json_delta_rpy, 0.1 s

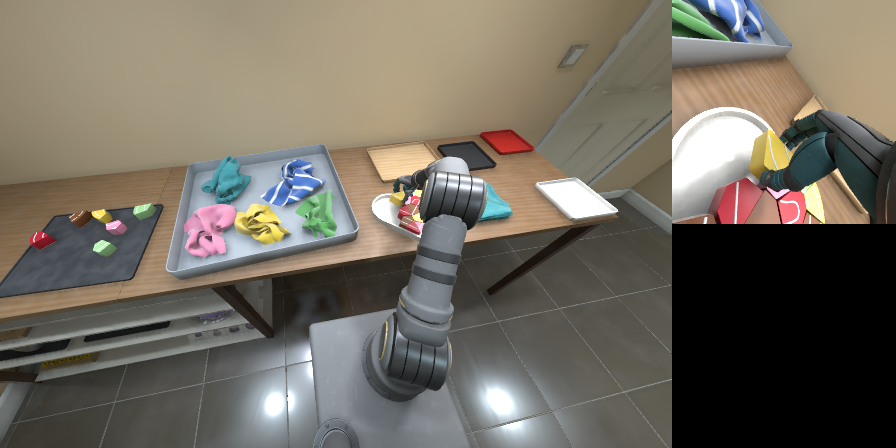R 568 -200 75, 1 1 -100, 98 19 1, 37, tips 13 13 105, 18 63 106, 4 62 106. Base. Head -10 52. Camera 14 145 677, 61 -11 -79, -17 -98 0

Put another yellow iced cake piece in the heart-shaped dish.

{"arm": {"position": {"x": 0.1, "y": -0.2, "z": -1.8}, "rotation": {"roll": -0.4, "pitch": 0.2, "yaw": 0.4}, "grip": 0.28}}
